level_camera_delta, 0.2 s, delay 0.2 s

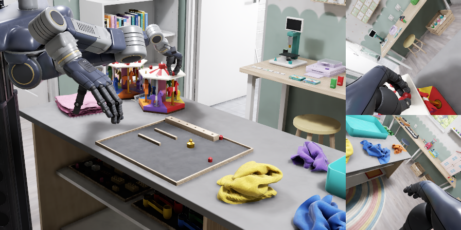R -175 430 1147, 2 100 0, 93 -2 -37, 96, tips 15 -12 123, 21 106 124, 4 106 125, -13 107 122, -28 104 102. L 13 626 2226, -6 97 22, -77 9 -63, 9, tips 15 -35 124, 24 -58 126, 6 -60 126, -10 -40 65, -21 -39 59. Base. Camera 816, 1 35 94, 100 -2 0

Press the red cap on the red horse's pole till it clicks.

R501501500t500500500 L500494500500500500491t501494498i499503499m500503499r500500496l500500497
